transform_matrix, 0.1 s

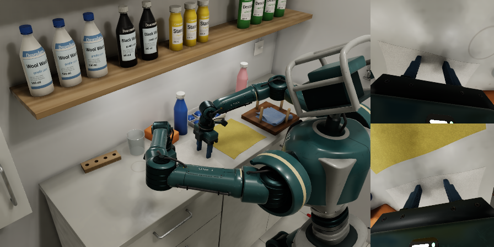R 508 36 14, 0 6 -100, -100 9 0, 55. L 520 236 14, 0 -7 -100, 100 -6 0, 54. Base. Camera -288 839 916, 63 -55 -56, -66 -75 0
right matrix: -0.088 -0.996 0.003 0.508 -0.994 0.088 0.062 0.036 -0.062 0.002 -0.998 0.014; gripper: 0.055
left matrix: 0.063 0.998 -0.001 0.520 0.996 -0.063 -0.065 0.236 -0.065 0.004 -0.998 0.014; gripper: 0.054
base: 0.000 0.000 0.000

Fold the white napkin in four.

right matrix: -0.088 -0.996 -0.004 0.507 -0.994 0.087 0.060 0.036 -0.060 0.010 -0.998 0.009
left matrix: 0.063 0.998 -0.005 0.520 0.996 -0.063 -0.066 0.236 -0.066 -0.001 -0.998 0.008
